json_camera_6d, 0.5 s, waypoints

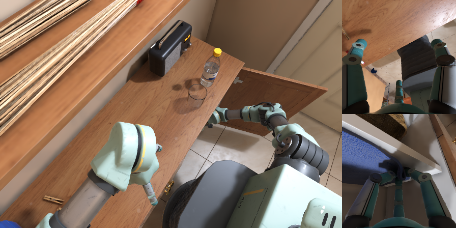R 97 92 1253, -62 36 70, -37 65 -66, 8, tips 0 -9 147, 12 9 147, -11 5 148. L -80 160 554, -5 44 90, 55 -74 39, 142, tips 0 82 147, 71 -41 147, -71 -41 147. Camera 1615, 5 -43 -90
{"right": {"position": [0.097, 0.092, 1.253], "rotation": [0.692, 0.669, 0.270, -0.373, 0.653, -0.659], "gripper": 0.008, "thumb": [0.000, -0.009, 0.147], "index": [0.012, 0.009, 0.147], "middle": [-0.011, 0.005, 0.148]}, "left": {"position": [-0.080, 0.160, 0.554], "rotation": [-0.831, -0.517, 0.204, 0.554, -0.736, 0.389], "gripper": 0.142, "thumb": [0.000, 0.082, 0.147], "index": [0.071, -0.041, 0.147], "middle": [-0.071, -0.041, 0.147]}}

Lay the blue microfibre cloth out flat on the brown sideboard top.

{"right": {"position": [0.100, 0.093, 1.257], "rotation": [0.693, 0.668, 0.270, -0.374, 0.654, -0.657], "gripper": 0.006, "thumb": [0.000, 0.015, 0.134], "index": [-0.014, -0.008, 0.129], "middle": [0.018, -0.010, 0.127]}, "left": {"position": [-0.081, 0.160, 0.554], "rotation": [-0.831, -0.517, 0.205, 0.554, -0.736, 0.389], "gripper": 0.142, "thumb": [0.000, 0.082, 0.147], "index": [0.071, -0.041, 0.147], "middle": [-0.071, -0.041, 0.147]}}
